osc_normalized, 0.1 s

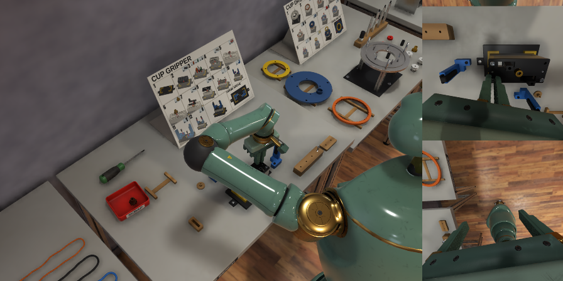R 330 -359 233, 0 0 -100, -77 -64 0, 110. L 439 227 98, 0 0 -100, -29 96 0, 8. Base. Camera -324 598 1184, 62 -17 -76, -26 -97 0

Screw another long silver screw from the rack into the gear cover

[0.000, 0.000, 0.000, 0.000, 0.000, 0.000, -1.00, 0.000, 0.000, 0.000, 0.000, 0.000, 0.000, 0.58, 0.000, 0.000, 0.000]
